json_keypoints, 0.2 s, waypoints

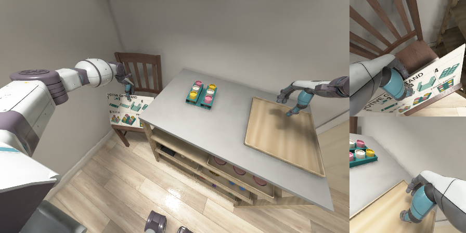R 743 -310 982, 0 0 -100, 97 22 0, 62, tips 21 17 153, 30 99 154, 6 99 155. L 743 654 705, -48 -12 -87, -84 -20 50, 21, tips 22 -38 153, 30 -78 155, 6 -81 154. Base. Head 22 52. Camera 208 28 1378, 57 23 -79, 38 -93 0
{"right": {"points": [743.4, -309.3, 1101.7, 703.3, -318.9, 981.8, 783.2, -300.5, 981.6], "thumb": [21.3, 16.6, 153.0], "index": [30.2, 99.0, 154.4], "middle": [5.6, 99.0, 154.6]}, "left": {"points": [800.9, 668.0, 808.6, 725.6, 649.8, 714.7, 759.9, 657.8, 694.4], "thumb": [21.7, -38.3, 153.0], "index": [29.6, -77.9, 154.5], "middle": [6.1, -80.8, 154.4]}, "base": [0.0, 0.0, 0.000], "head": [0.385, 0.909]}

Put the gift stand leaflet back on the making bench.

{"right": {"points": [743.4, -309.2, 1101.5, 702.8, -318.9, 981.6, 783.5, -300.3, 981.4], "thumb": [20.8, 16.8, 153.0], "index": [30.1, 99.8, 154.8], "middle": [5.6, 98.9, 154.7]}, "left": {"points": [801.1, 667.9, 808.5, 728.5, 650.3, 713.0, 757.3, 657.1, 696.0], "thumb": [21.7, -41.3, 153.0], "index": [29.6, -72.9, 154.5], "middle": [6.1, -75.8, 154.3]}, "head": [0.383, 0.907]}
